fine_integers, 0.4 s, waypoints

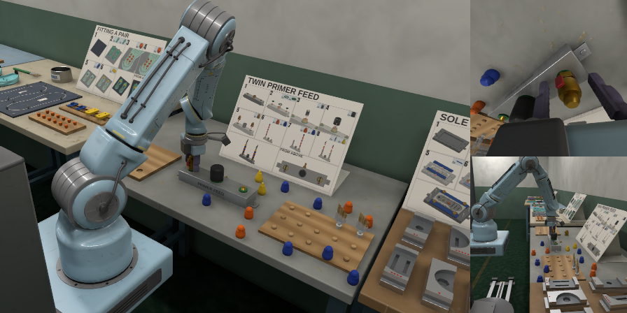R 490 70 59, 0 -1 -100, 49 87 -1, 56. Base. Camera -341 -562 662, 76 45 -47, 54 -84 7
49026,6977,5871,7996,30353,-140,5638,0,0,0

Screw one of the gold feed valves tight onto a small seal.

49853,6994,5884,3314,31198,-137,4166,-1,-7,-3
